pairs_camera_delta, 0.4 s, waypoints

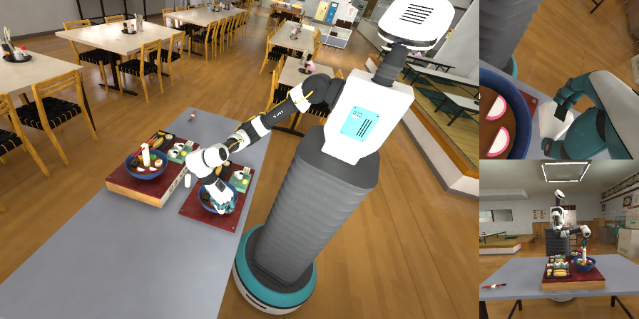R -74 181 869, -19 75 63, 91 38 -17, 43, tips 15 18 124, 24 75 125, 6 76 125, -10 43 56, -22 42 51. Base. Camera 1602, 17 -75 -64

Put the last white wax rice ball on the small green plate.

position x=+0 y=+2 z=-1 rotation rx=+0.2 ry=+0.1 rz=-0.1 grip=-15 thumb thumb_x=+1 thumb_y=+19 thumb_z=-4 index index_x=-1 index_y=-10 index_z=-2 middle middle_x=-1 middle_y=-10 middle_z=-3 ring ring_x=+0 ring_y=+0 ring_z=+0 little little_x=+1 little_y=-1 little_z=+0 | base forward=-24 left=-6 turn_left=+0.1
